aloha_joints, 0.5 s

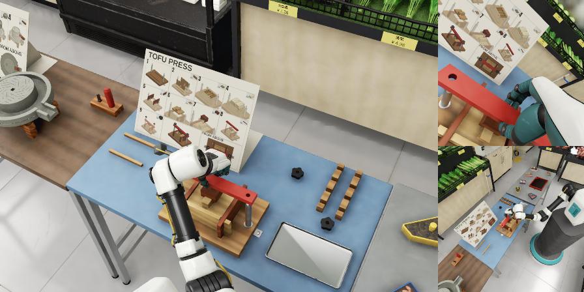R joints 40 -8 85 -35 -97 41, 578 -256 176, 0 0 -100, 65 -76 0, 28, tips 16 24 124, 24 67 125, 7 67 125, -10 43 56, -22 42 51. Torso joints 357. Base. Camera -174 -54 1228, 62 -19 -76, -34 -94 -4
[0.692, -0.133, 1.479, -0.613, -1.684, 0.710, 0.29, 0.016, 0.024, 0.124, 0.024, 0.067, 0.125, 0.007, 0.067, 0.125, -0.010, 0.043, 0.056, -0.022, 0.042, 0.051, 0.357, 0.000, 0.000, 0.000]

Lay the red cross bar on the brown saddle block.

[0.678, -0.132, 1.471, -0.611, -1.665, 0.722, 0.14, 0.018, 0.052, 0.115, 0.022, 0.053, 0.121, 0.006, 0.053, 0.120, -0.010, 0.042, 0.056, -0.022, 0.042, 0.051, 0.357, 0.000, 0.000, 0.000]
